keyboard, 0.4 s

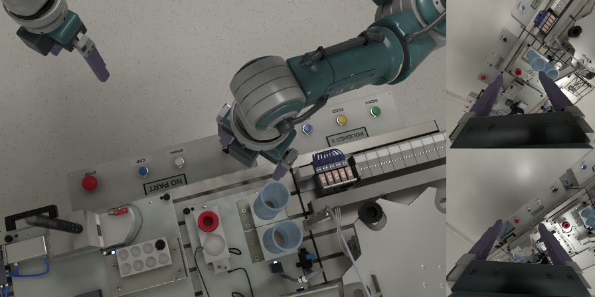R -226 622 304, 0 100 0, 87 0 -50, 80. L 42 618 149, 0 100 -3, 82 -1 -57, 79. Camera 1733, 0 97 25, 100 0 0

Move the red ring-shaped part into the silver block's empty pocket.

L> a27 f59 s28 k13 e41 l6 x23
